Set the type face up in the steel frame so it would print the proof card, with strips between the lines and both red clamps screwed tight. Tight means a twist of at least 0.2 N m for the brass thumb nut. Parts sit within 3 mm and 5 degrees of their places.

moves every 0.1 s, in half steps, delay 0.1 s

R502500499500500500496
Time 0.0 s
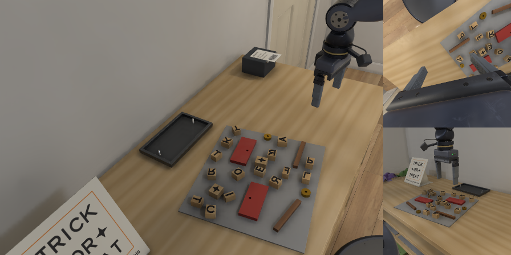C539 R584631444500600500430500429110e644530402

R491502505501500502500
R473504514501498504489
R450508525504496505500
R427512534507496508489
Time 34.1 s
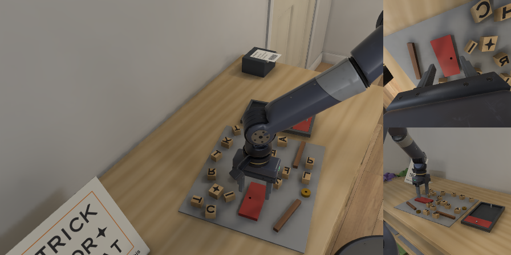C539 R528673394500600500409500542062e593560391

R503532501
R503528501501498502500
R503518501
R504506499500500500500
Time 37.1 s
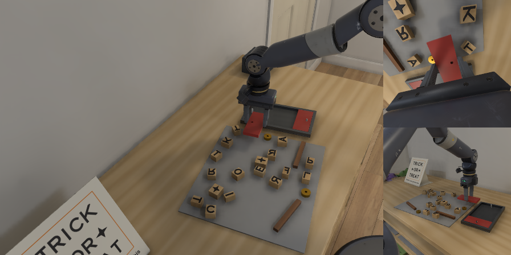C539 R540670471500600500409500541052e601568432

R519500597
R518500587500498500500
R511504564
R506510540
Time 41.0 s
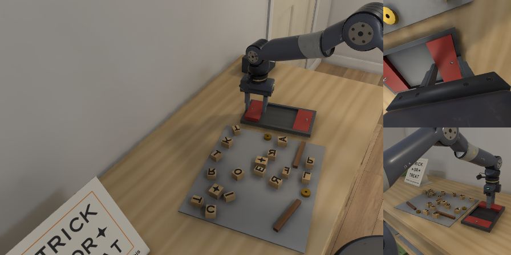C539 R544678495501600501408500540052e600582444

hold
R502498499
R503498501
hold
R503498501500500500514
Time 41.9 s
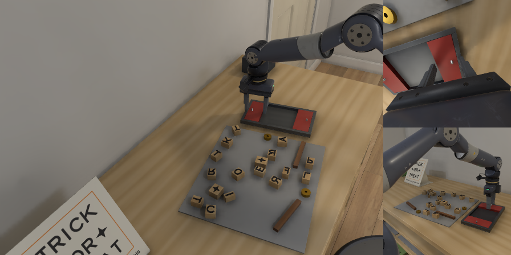C539 R544678495501600501408500540058e600582444

R503482501
R501468497500504500497
R489458483500518500507
R476458464500534500495
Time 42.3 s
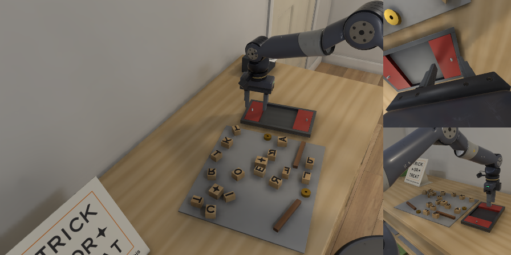C539 R543673494501600501411500545055e601579443

R461472448501550502500
R456492440501560502495
R452498435498564501500
R452498435498566501497
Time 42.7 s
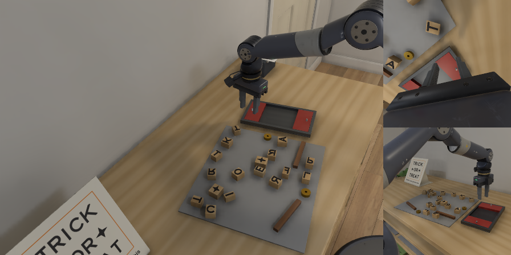C539 R533669481500600501438500578045e597577436

R457500441500560500500
R463502447501554502500
R473508463499538503500
R486512480498522501500
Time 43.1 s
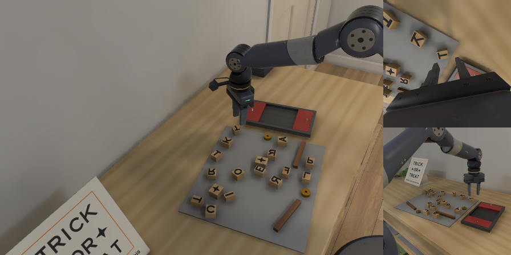C539 R526670471500600501470499595042e593578431

R495510491
R500504496500502500503
hold
R502498499501500502496
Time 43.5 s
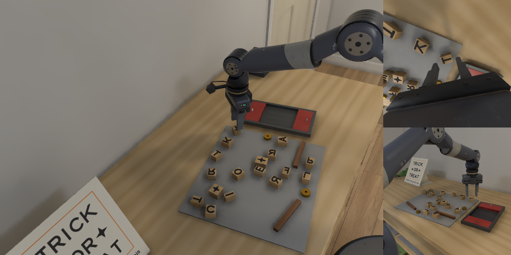C539 R524672469500600500477500597045e591580430

hold
hold
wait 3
R502510499
R502522499
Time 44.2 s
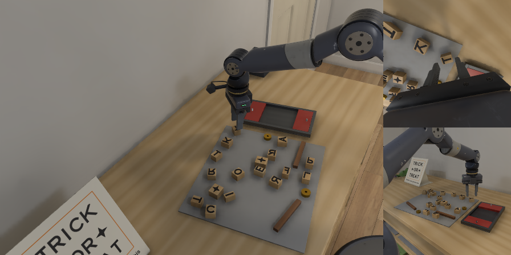C539 R524672469500600500477500597041e591579430

R503526501
R503520501500498500500
R503512501
R502506499500500500500
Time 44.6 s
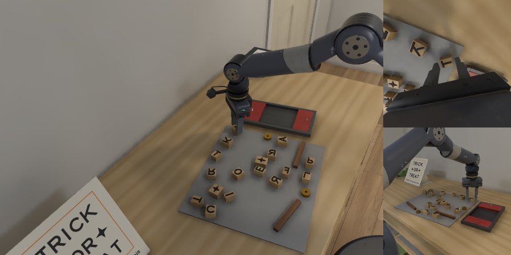C539 R524678469500600500476500597041e590582431

hold
hold
R502496499500500500480
hold
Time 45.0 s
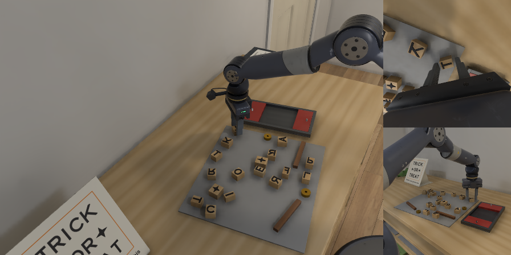C539 R524678469500600500476500597040e590583431

hold
hold
hold
hold
R503480501
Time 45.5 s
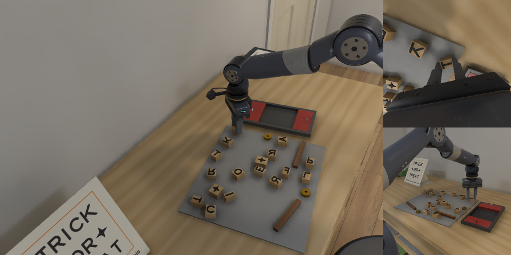C539 R524678469500600500476500597029e590583431

R506460500500496500500
R519450506500480500500
R532452512500462500500
R545470517498446501500
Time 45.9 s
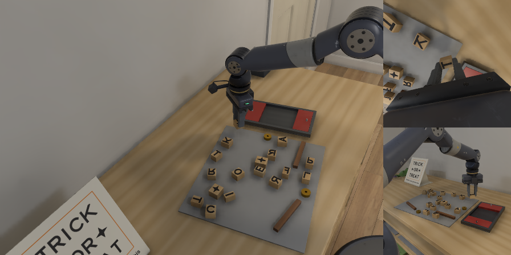C539 R527670470500600500466500594029e592578430

R553488523500432500500
R558498523500426500500
R557498521500426500500
R557498521500428500500
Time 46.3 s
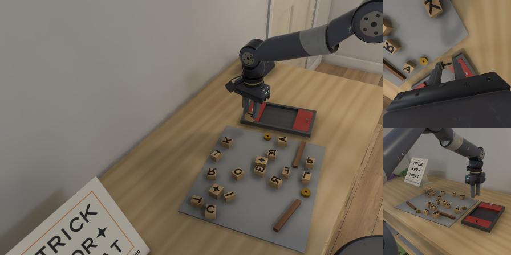C539 R538668475500600500424500565029e599570432

R558498523500426500500
R557498521500426500500
R556498520499428498500
R557498521499428498500
